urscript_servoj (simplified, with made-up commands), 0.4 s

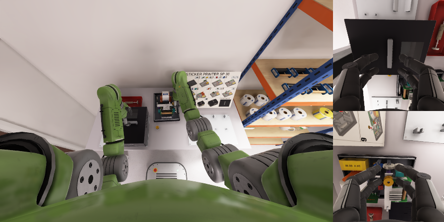R joints -14 19 30 52 135 127 -38, 578 -73 115, -1 0 -100, -99 -12 1, 32, tips 18 -24 147, 18 24 147, -18 24 146, -18 -24 147. L joints 10 -37 79 72 118 151 -72, 409 253 187, 0 0 -100, 100 0 0, 46, tips 18 31 147, 18 -31 147, -18 -31 146, -18 31 147. Torso joints 847. Base. Head 0 60. Camera 100 1 827, 50 0 -87, 0 -100 0
right: servoj([-0.2455, 0.3369, 0.5263, 0.9034, 2.3548, 2.2154, -0.6600])
right: rq_move(191)
right: set_thumb([0.018, -0.024, 0.147])
right: set_index([0.018, 0.024, 0.147])
right: set_middle([-0.018, 0.024, 0.146])
right: set_ring([-0.018, -0.024, 0.147])
left: servoj([0.1663, -0.6529, 1.3806, 1.2624, 2.0538, 2.6286, -1.2498])
left: rq_move(162)
left: set_thumb([0.018, 0.031, 0.147])
left: set_index([0.018, -0.031, 0.147])
left: set_middle([-0.018, -0.031, 0.146])
left: set_ring([-0.018, 0.031, 0.147])
set_torso([0.847])
set_base([0.000, 0.000, 0.0000])
set_head([0.0016, 1.0478])

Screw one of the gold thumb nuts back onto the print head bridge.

right: servoj([-0.2444, 0.3500, 0.5431, 0.8577, 2.3805, 2.1809, -0.9508])
right: set_thumb([0.018, -0.023, 0.147])
right: set_middle([-0.018, 0.025, 0.147])
left: rq_move(161)
left: set_thumb([0.018, 0.030, 0.147])
left: set_index([0.018, -0.031, 0.146])
left: set_middle([-0.018, -0.032, 0.146])
left: set_ring([-0.018, 0.032, 0.147])
set_base([0.000, 0.000, 0.0001])
